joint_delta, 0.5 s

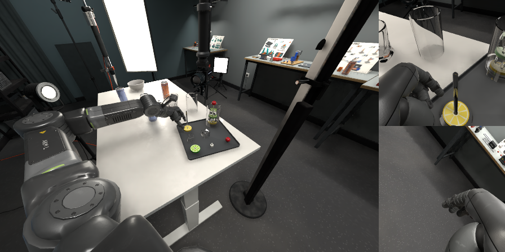R joints 29 110 10 107 108 -82 20, 356 -429 300, 0 0 -100, 100 0 0, 96, tips 15 -12 123, 21 106 124, 4 106 125, -13 107 122, -28 104 102. L joints 71 92 -72 110 71 -41 69, 480 438 51, 27 -43 -86, -85 -53 0, 31, tips 15 -15 125, 15 -78 126, 6 -44 74, -10 -40 66, -22 -39 60. Torso joints 261. Base. Head 39 36. Camera 92 56 462, 59 52 -62, 63 -77 -4

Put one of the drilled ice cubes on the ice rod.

R499500500500500501500500 L588571470731341322806497t499498500i500501500m500500500r500500500l500500500 B500500500 E500500
